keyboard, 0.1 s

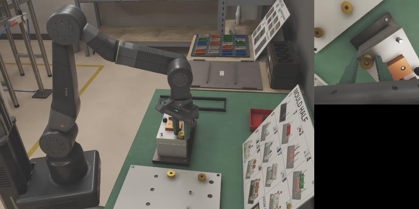R 39 646 847, 0 100 0, -74 0 68, 34. Camera 742, -4 53 85, 100 7 0

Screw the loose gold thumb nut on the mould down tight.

> q13
